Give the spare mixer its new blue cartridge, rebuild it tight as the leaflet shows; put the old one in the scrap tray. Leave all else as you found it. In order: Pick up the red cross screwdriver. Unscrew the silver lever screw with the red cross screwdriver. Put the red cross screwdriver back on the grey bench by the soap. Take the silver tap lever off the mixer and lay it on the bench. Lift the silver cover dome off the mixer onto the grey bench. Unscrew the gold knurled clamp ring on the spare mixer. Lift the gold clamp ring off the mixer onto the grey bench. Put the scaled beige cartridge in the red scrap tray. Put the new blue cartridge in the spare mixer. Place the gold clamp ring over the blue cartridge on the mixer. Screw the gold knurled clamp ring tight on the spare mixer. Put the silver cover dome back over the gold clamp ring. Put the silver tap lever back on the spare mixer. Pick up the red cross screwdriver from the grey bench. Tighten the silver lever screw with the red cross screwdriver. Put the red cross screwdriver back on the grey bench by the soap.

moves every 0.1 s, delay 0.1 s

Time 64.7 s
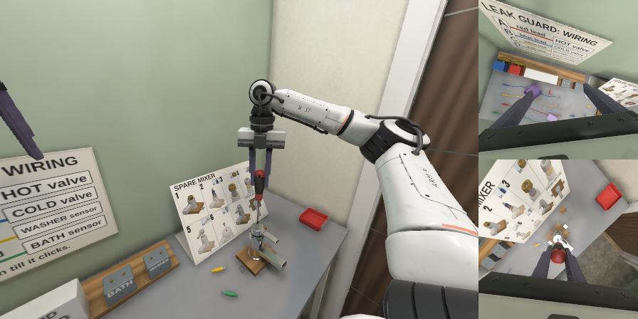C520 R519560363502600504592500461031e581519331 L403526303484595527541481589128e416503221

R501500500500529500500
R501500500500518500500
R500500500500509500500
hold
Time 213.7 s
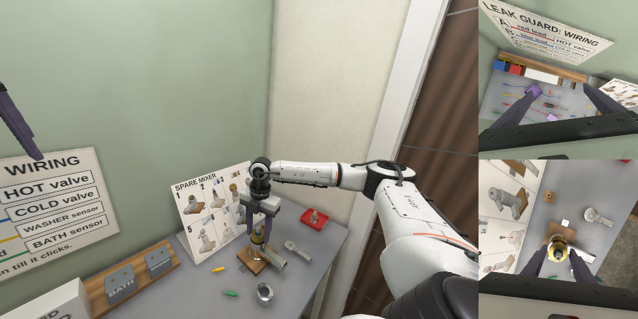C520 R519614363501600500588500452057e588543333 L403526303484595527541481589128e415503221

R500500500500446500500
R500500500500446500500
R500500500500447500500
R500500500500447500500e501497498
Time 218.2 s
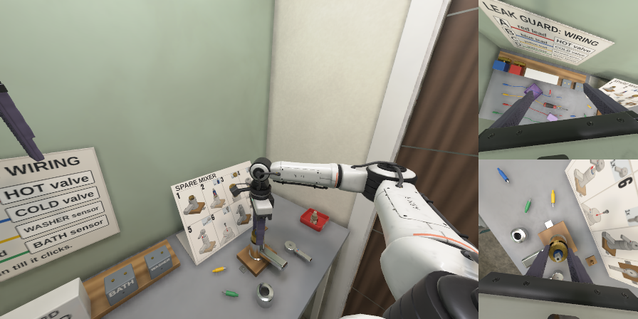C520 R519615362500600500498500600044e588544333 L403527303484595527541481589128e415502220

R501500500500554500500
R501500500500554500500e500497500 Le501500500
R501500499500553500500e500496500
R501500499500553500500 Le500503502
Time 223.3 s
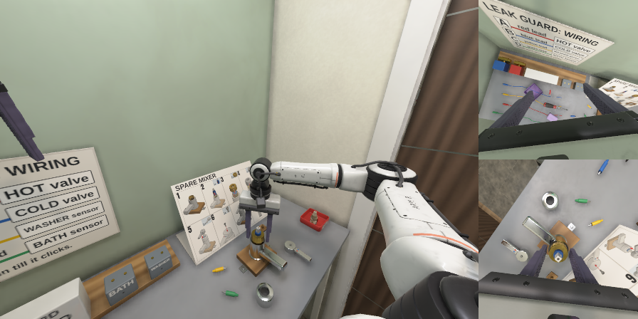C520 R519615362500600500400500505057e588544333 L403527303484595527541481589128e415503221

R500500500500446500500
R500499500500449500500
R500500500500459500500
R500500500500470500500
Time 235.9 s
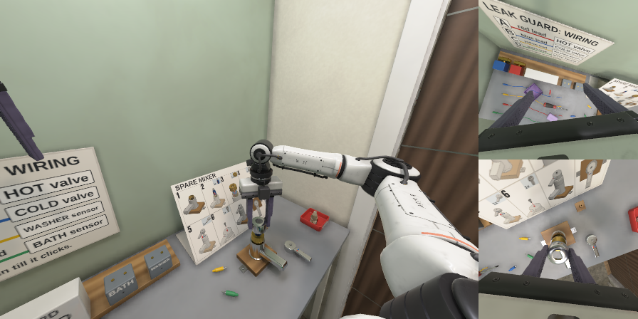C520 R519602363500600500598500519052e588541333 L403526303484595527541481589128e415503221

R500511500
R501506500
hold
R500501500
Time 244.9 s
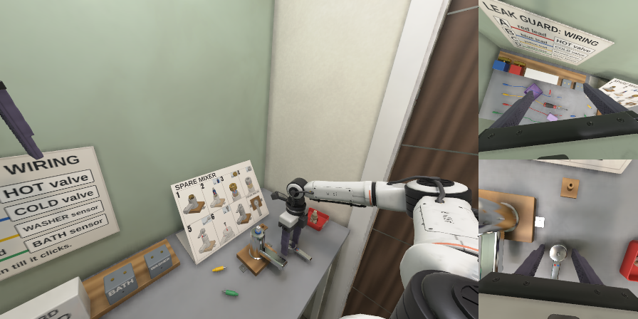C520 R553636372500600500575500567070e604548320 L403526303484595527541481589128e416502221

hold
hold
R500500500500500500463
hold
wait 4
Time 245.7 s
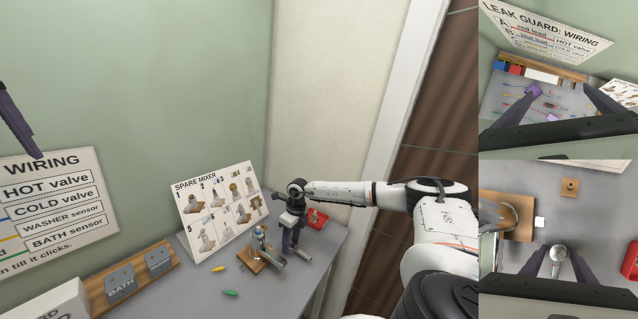C520 R553637372500600500575500567051e604548320 L403526303484595527541481589128e416502221

hold
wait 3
R500498500
R500495500
R499488500
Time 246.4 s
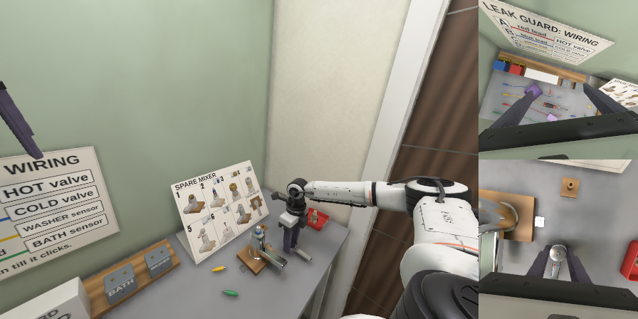C520 R553636371500600500575500567043e604548320 L403526303484595527541481589128e416502221

R495479499
R490470498
R486463496
R482458494
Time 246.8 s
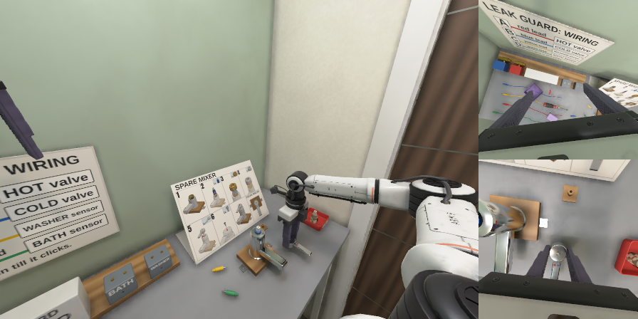C520 R551628371500600500575500567043e605547320 L403526303484595527541481589128e416502221

R479455495
R476456495
R473460493500499500500
R468468492
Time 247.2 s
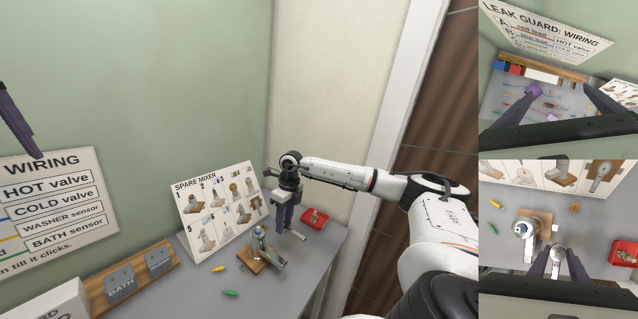C520 R542608369500600500575500567043e602546323 L403526303484595527541482589128e416502221

R463477490
R462486490
R466495492e479492513
R475502494
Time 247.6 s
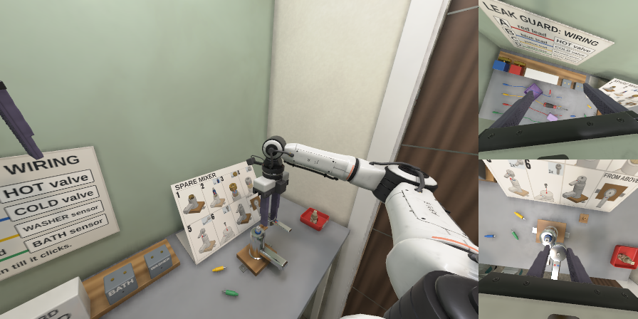C520 R526597364500600501574499567043e592544330 L403526303484595527541482589128e416502221

R486506496
R494508498
R498505500
R500503501
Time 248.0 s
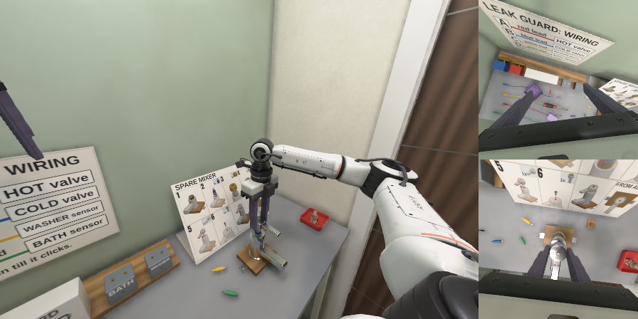C520 R519600362500600501574500567043e588543333 L403526303484595527541481589128e416503221

hold
hold
hold
R500500500500499500500
R500502500
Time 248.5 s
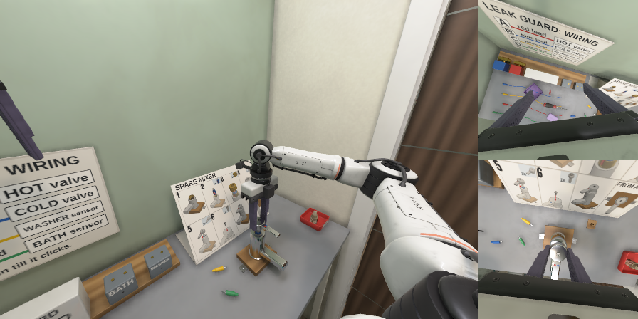C520 R519601363500600501574500567043e588543333 L403526303484595527541481589128e416503221

R500504500
R499504499
R499503500
R499503500
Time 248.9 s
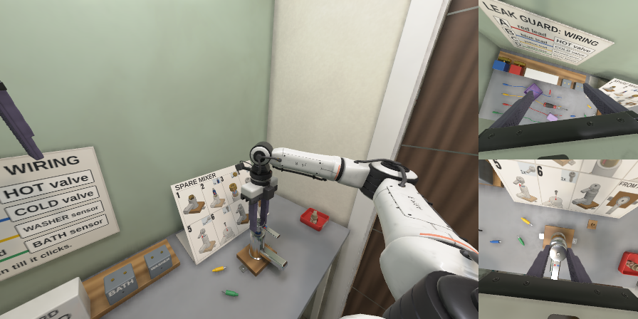C520 R519602363500600501574500568043e588543333 L403526303484595527541481589128e416503221

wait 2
R499501501
R499500501
R499497501
R500495501
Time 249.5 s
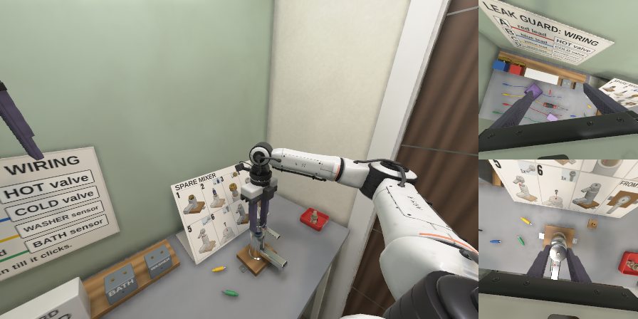C520 R519602363500600500574500568043e588543333 L403526303484595527541481589128e416503221

R500495500
R500496500
hold
hold
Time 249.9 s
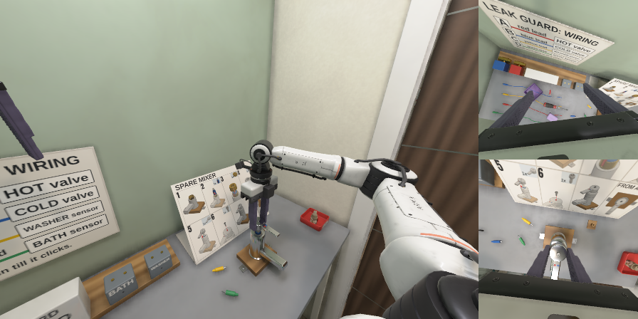C520 R519600363500600501574500568043e588543333 L403526303484595527541481589128e416503221

hold
R500501500
R500502500
R500504500
R500505500
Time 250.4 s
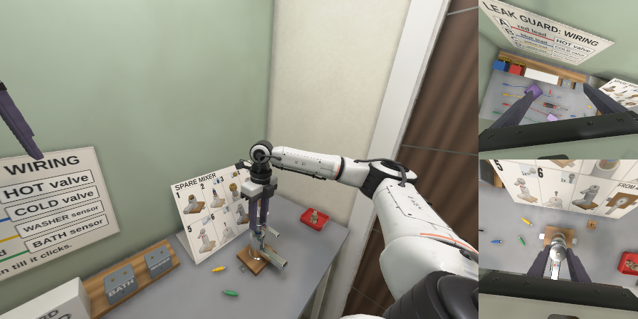C520 R519601363500600501573500568043e588543333 L403526303484595527541481589128e416503221

R501505500
R501504500
hold
hold
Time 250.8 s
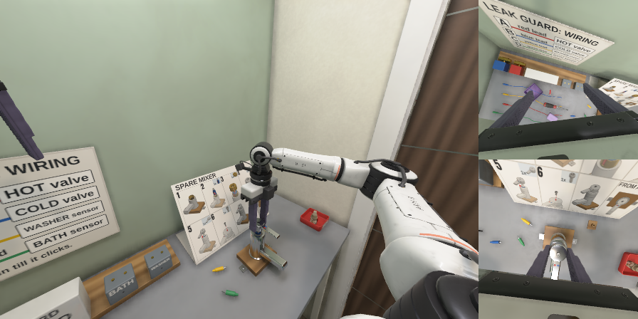C520 R519602363499600501573500568043e588543333 L403526303484595527541481589128e416503221

R501503500
R501502499
R501499500
R501497500
R500495500
R500495499
hold
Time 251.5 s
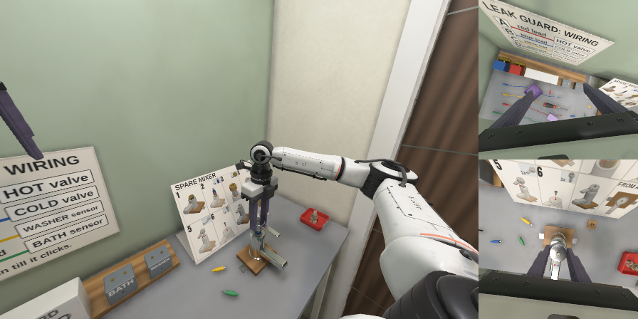C520 R519601363500600501574500568043e588543333 L403526303484595527541481589128e416503221

hold
hold
R499501500
R499502500
R500504500
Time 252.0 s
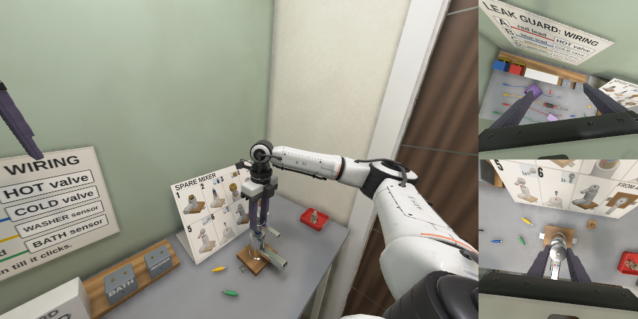C520 R519601363500600501573500568043e588543333 L403526303484595527541481589128e416503221

R500505499
R500505499
R500504500
hold
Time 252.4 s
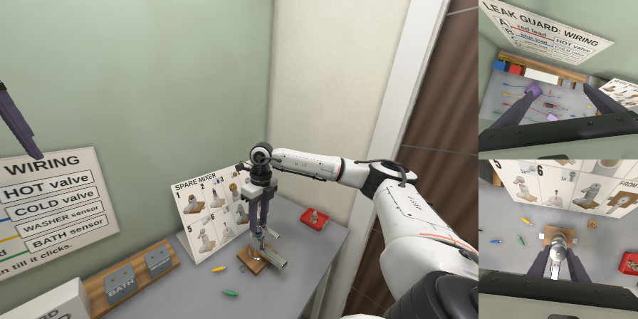C520 R519602363500600501574500568043e588543333 L403526303484595527541481589128e416503221

hold
hold
hold
R499500500500495500500
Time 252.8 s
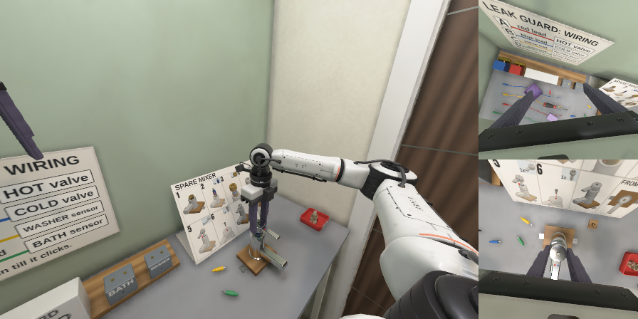C520 R519603362500600500574500568043e588543333 L403526303484595527541481589128e416503221

R499501501500490500500
R499503501500489500500
R498503500500490501500
R499505501
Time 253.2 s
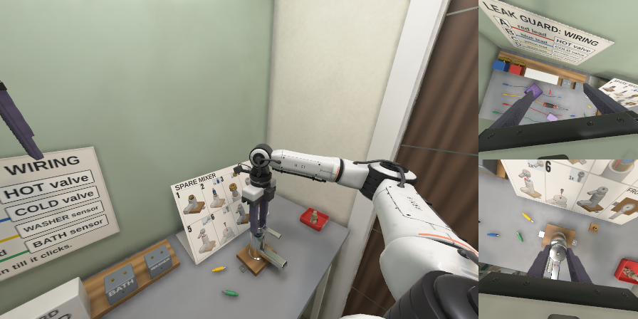C520 R519604363500600500565500576043e588544333 L403526303484595527541481589128e416503221

R499506501
R499507500500499500500
R498507500500501500500
R498507500500502500500
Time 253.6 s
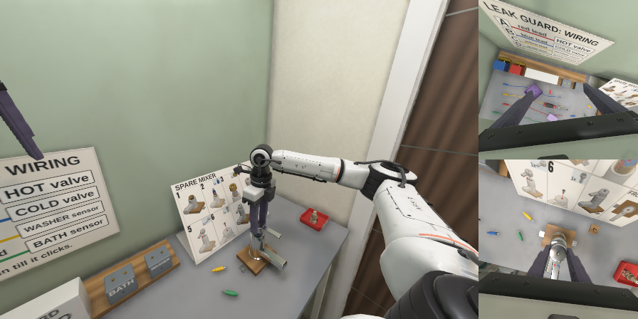C520 R519604363500600501564500577043e588544333 L403526303484595527541481589128e415503221

R498508500500504500500
R498509500499507500500
R498510500499508500500
R498505500500506501500
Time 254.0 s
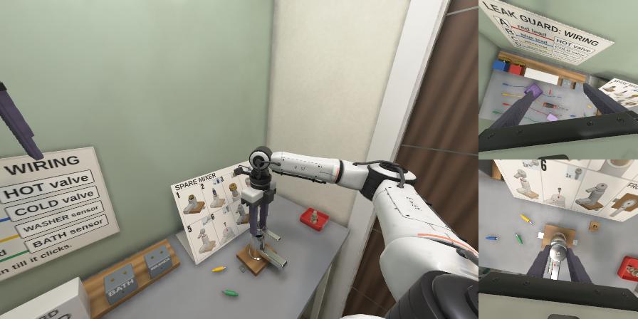C520 R519606362501600500570500571043e588544333 L403526303484595527541481589128e415503221

R498502500
R498503500
R498503500500500500500
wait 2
R498503500500500500514
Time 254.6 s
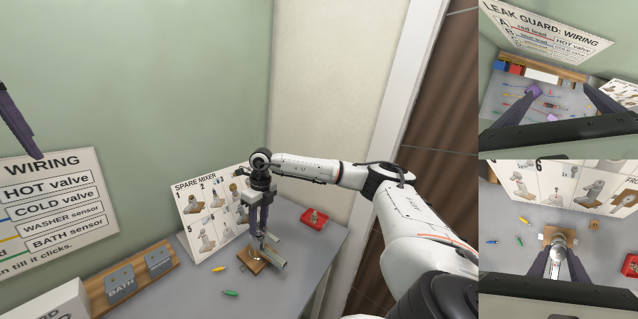C520 R519606363500600501573500568043e588544333 L403526303484595527541481589128e415503221

R498503500500500500513
hold
hold
R501498500
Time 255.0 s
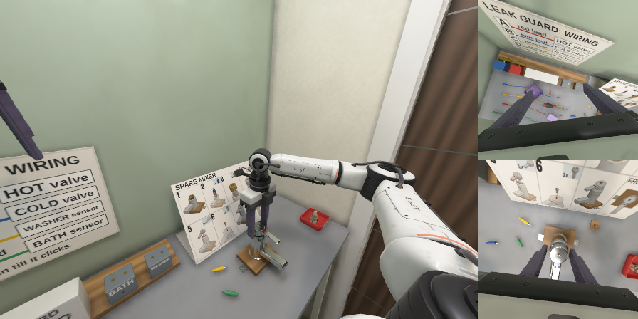C520 R518607363500600500573500568056e588544333 L403526303484595527541481589128e416503221

R501495500
R500489499
R499484498
R495481494500497500500
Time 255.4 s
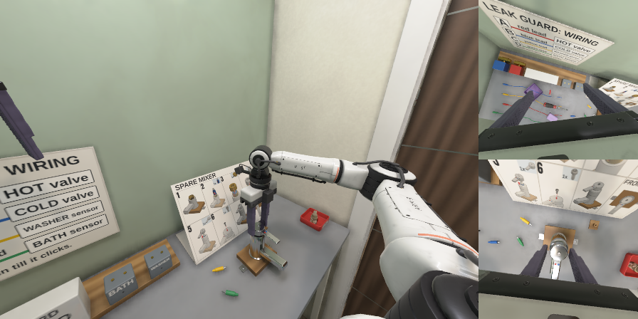C520 R519604362500600500573500568056e588544333 L403526303484595527541481589128e416503221

R488482489499494499500
R480488481498491498500e483491508
R473495473498487498500
R469501468498484498500
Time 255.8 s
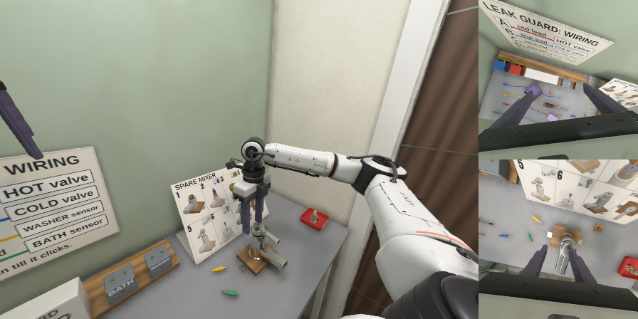C520 R512597356502600499565500576056e583541335 L403526303484595527541482589128e416502221

R467506465498483498500
R466509466498483498500
R466511467498483497500
R466512467498483497500
